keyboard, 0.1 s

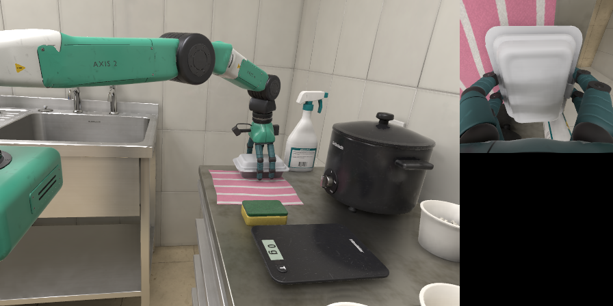R 123 328 897, 8 99 8, -19 -7 98, 103, tips 18 -61 147, 18 59 147, -18 61 147, -18 -60 147. Camera 357, 3 31 95, 100 -8 0

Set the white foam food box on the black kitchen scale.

> d1 r14 s4 x15
